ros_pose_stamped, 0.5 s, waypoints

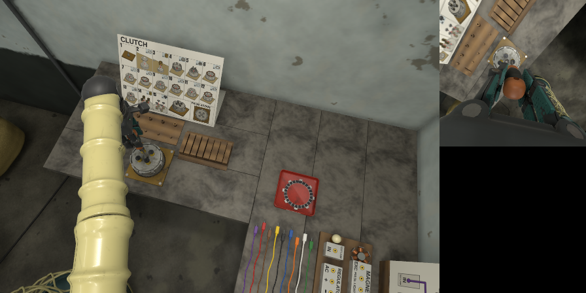R 777 -177 281, 0 -4 -100, -86 -51 2, 31. Base. Camera 543 -581 1071, 37 17 -91, 41 -91 0
pose: {position: {x: 0.7768, y: -0.1773, z: 0.2813}, orientation: {x: 0.869, y: -0.494, z: 0.010, w: 0.017}}
gripper: {position: 0.0309}
base: {forward: 0.0000, left: 0.0000, turn_left: 0.000}

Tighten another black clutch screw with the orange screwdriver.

pose: {position: {x: 0.7720, y: -0.1790, z: 0.2794}, orientation: {x: 1.000, y: -0.009, z: 0.016, w: 0.014}}
gripper: {position: 0.0000}
base: {forward: 0.0001, left: 0.0003, turn_left: 0.000}
